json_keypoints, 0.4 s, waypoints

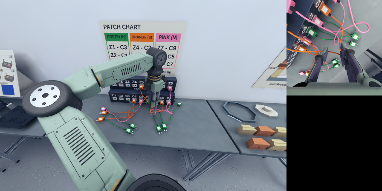R 645 100 990, 1 1 -100, -63 -78 -1, 36. Base. Camera 238 26 1359, 75 23 -62, 30 -95 0
{"arm": {"points": [643.6, 98.8, 1110.2, 662.2, 121.4, 990.5, 626.9, 77.9, 989.9]}, "base": [0.0, 0.0, 0.000]}

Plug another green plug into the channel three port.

{"arm": {"points": [610.4, 68.3, 1084.6, 608.4, 96.0, 964.6, 613.5, 40.2, 964.6]}}
